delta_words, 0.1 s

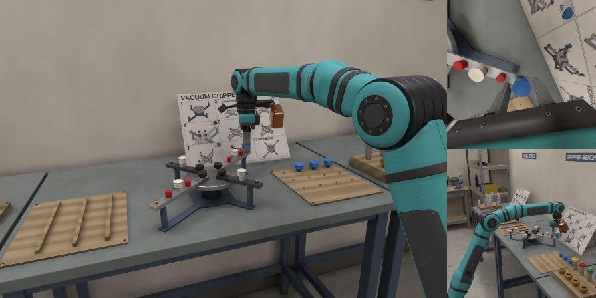R 74 317 1021, 0 100 0, -1 0 100, 47. Camera 412, -1 30 95, 100 2 0

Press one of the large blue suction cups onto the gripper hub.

R right 0 tipaway 0
